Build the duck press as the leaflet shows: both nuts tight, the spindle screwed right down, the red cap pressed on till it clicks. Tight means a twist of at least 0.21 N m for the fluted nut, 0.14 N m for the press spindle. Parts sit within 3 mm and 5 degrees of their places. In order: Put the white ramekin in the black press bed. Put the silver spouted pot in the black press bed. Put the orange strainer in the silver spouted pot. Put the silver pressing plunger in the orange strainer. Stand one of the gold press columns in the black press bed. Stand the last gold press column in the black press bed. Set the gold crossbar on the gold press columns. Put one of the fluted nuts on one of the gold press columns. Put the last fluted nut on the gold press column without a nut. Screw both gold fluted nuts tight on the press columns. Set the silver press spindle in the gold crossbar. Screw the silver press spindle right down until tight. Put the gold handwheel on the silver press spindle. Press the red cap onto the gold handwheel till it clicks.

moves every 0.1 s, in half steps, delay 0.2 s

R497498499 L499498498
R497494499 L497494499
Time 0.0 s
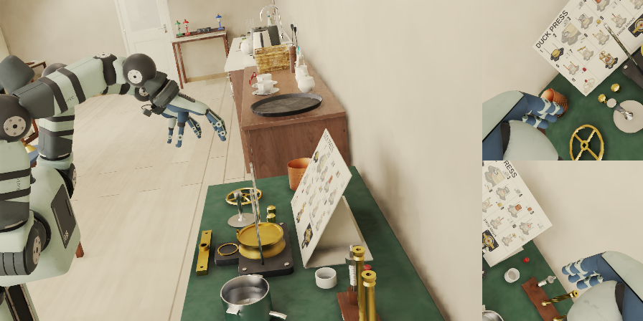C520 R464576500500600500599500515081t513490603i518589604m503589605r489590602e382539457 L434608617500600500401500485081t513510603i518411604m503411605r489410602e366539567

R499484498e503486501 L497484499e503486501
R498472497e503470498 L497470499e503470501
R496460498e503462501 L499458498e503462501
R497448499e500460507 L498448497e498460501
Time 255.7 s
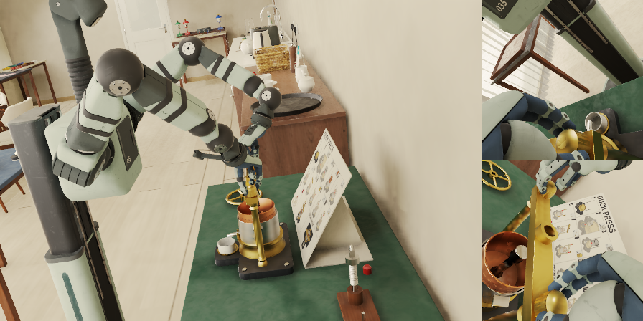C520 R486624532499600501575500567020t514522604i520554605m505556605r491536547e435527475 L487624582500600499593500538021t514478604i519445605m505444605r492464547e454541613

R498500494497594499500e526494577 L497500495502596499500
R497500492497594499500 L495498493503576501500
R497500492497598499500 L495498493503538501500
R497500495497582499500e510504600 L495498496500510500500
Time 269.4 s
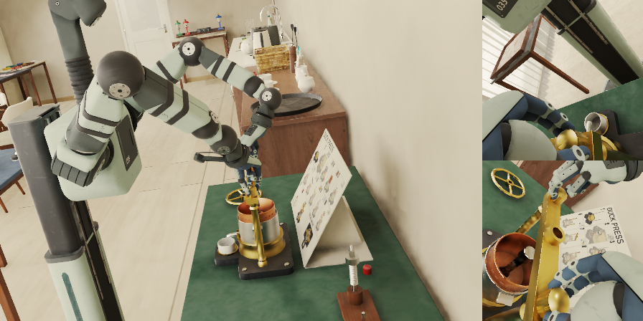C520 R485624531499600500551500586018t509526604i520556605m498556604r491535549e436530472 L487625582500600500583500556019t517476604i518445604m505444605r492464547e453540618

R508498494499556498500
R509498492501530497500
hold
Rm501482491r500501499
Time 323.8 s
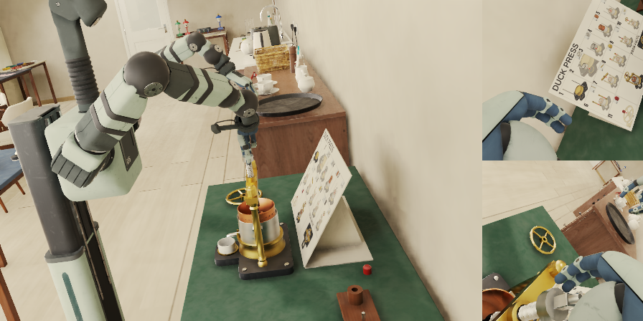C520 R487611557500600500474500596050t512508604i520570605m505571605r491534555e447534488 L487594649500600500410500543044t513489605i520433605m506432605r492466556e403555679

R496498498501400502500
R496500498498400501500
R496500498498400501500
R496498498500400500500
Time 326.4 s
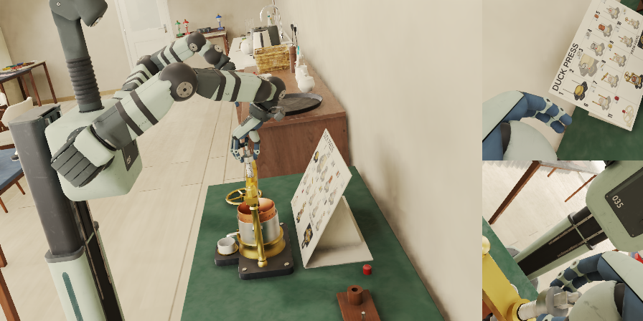C520 R487611556500600500400500491025t512520604i520557605m505557605r491534553e454545519 L487594649500600500410500543044t513489605i520433605m506432605r492466556e403555679

R496500498500600500500m500488496r500500498
R496500498500604500500
R496500498500602500500t502524492r500501498e483476412
R497500499500602500500
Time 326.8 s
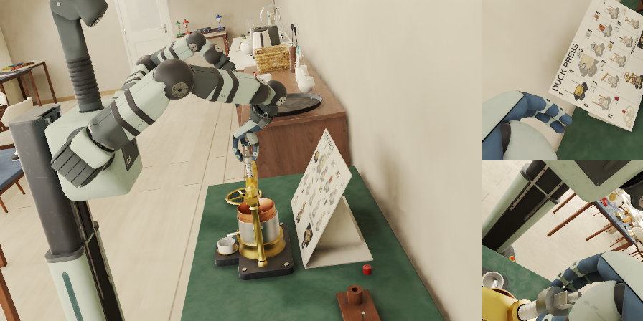C520 R487611556500600500419500558025t512520604i520557605m504557605r491534550e453539503 L487594649500600500410500543044t513489605i520433605m506432605r492466556e403555679

R496500498500602500500
R496500498500602500500r500501498
R496500498500602500500
R496500498499602498500e470480467
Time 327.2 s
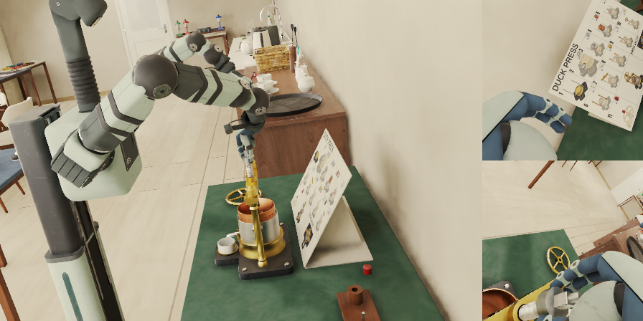C520 R487611556499600500483500599024t511520604i520557605m504557605r491535548e447534486 L487594649500600500410500543044t513489605i520433605m506432605r492466556e403555679

R496502498499600498500
R496502498500604500500
R496502498500604500500
R496502498500602500500
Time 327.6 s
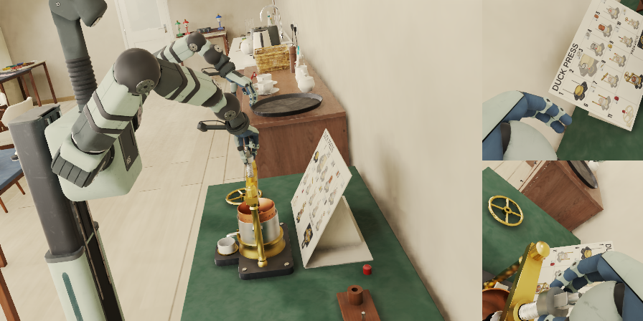C520 R487611556500600500559500581024t511520604i520557605m504557605r491536547e440528483 L487594649500600500410500543044t513489605i520433605m506432605r492466556e403555679

R496502498498602501500
R496502498497604499500
R496500501497602499500
R494500499500596500500t504523492
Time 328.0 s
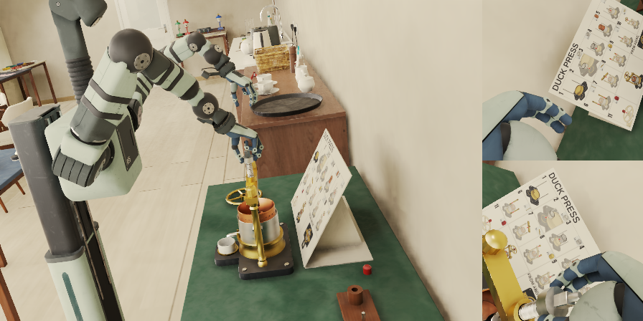C520 R487611556500600500599500516024t511520604i520557605m504557605r491536547e435520505 L487594649500600500410500543044t513489605i520433605m506432605r492466556e403555679

R494500499500560500500
hold
hold
R496500498500500500500
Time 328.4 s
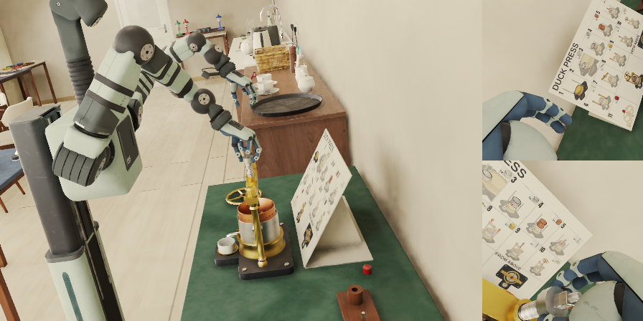C520 R487612556500600500595500470024t512521604i520558605m504557605r491536547e433521520 L487594649500600500410500543044t513489605i520433605m506432605r492466556e403555679

hold
hold
Rt502517495i499490497m500490496
R497500499501496502500t501506499i499497499m500497499
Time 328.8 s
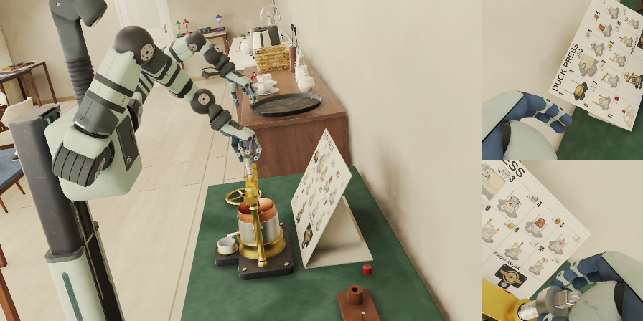C520 R486612556501600500595499470024t512521604i520558605m504557605r491536547e433521520 L487594649500600500410500543044t513489605i520433605m506432605r492466556e403555679

R497500499501490502500t500499500i500501500m500501500e509504489
R497500499500478500500
R497500499500448500500
R497500499500416500500t500499500i500501500m500501500
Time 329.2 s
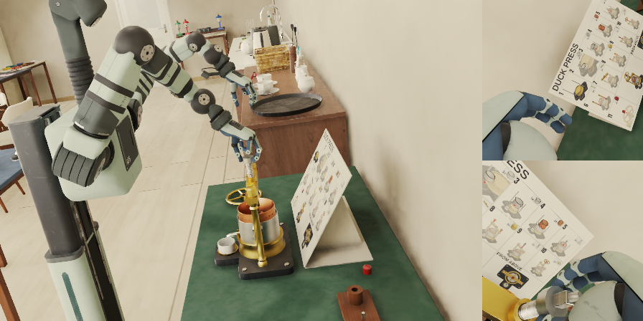C520 R486612556500600500598500479028t513519604i520560605m504559606r491536547e434521517 L487594649500600500410500543044t513489605i520433605m506432605r492466556e403555679

R498498497500402500500t500497500i500503500m500502500
R497498495500400500500t500493500i500506500m500506499r500499502
R498500497500400500500t500491500i500509500m501510499r500499504
R499500498500400500500t500492500i500508500r500498505e527546416
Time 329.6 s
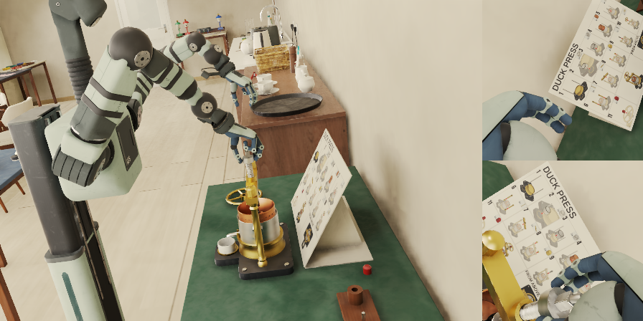C520 R486612557500600500588500547034t513516604i520563605m504562606r491535548e437522494 L487594649500600500410500543044t513489605i520433605m506432605r492466556e403555679

R499498498500398500500r500499505
R499498498500400500500i500502500r500500504
R499500498500400500500r500500503
R498500497500398500500
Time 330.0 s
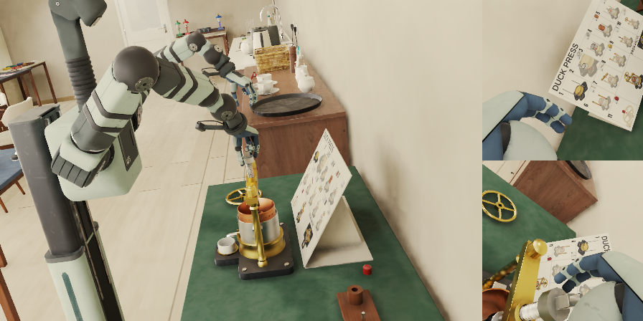C520 R486612557500600499532500595050t513508604i520570605m505571605r491534554e442531482 L487594649500600500410500543044t513489605i520433605m506432605r492466556e403555679

R498498497500398500500
R497498499501398502500
R496500498501400502500
R496500498500400500500
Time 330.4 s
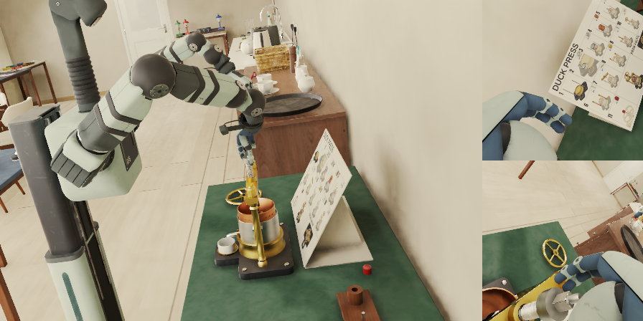C520 R487612557500600500456500590050t513508604i520570605m505571605r491534555e450536491 L487594649500600500410500543044t513489605i520433605m506432605r492466556e403555679

R496498498500400500500
R496500498500400500500
R496500498500402500500
R496498498500406500500
